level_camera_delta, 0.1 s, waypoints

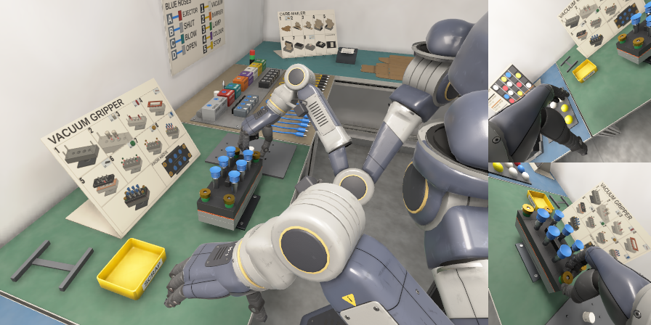R 34 479 728, -1 100 0, -98 -1 -19, 17, tips 14 29 124, 25 62 126, 6 60 125, -10 40 59, -21 40 53. L -30 412 248, 0 100 0, 92 0 -39, 96, tips 15 12 123, 21 -106 124, 4 -106 125, -13 -107 122, -28 -104 102. Base. Camera 1411, 0 57 82, 100 0 0

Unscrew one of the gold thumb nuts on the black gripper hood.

R501500501500502499486t500504499i499496499m500497499r500501498l500501499 L500500500500500500500 B501501500
